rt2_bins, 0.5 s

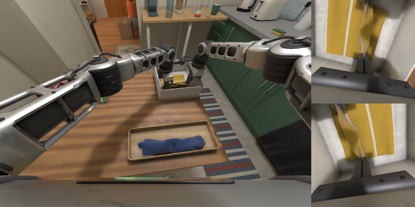R 601 -202 895, 5 14 -99, 99 12 6, 2. L 565 -67 898, 9 -11 -99, -99 -13 -7, 2. Base. Head 0 54. Camera 113 0 1339, 58 0 -81, 0 -100 0

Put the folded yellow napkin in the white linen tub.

0 124 127 128 126 128 128 185 126 128 127 128 128 128 220 128 128 128 128 128
